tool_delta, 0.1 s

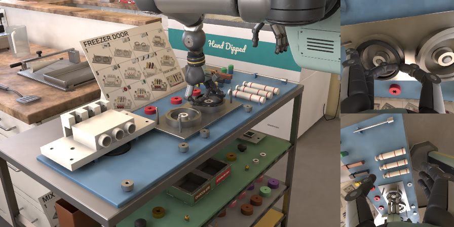R 350 361 1367, 0 100 0, 63 0 -78, 100, tips 0 -59 145, 23 58 146, 0 58 146, -23 57 147. L 86 515 1207, 9 99 6, -78 11 -62, 0, tips 0 13 129, 23 -91 138, 0 -5 131, -23 -92 138. Base. Camera 566, -2 42 91, 100 4 0

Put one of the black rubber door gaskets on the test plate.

R500500500500500500501t500500500i500500500m500501500r500500500 L499501503500500500499t500486490i500502501m500518486r500504503 B500500500
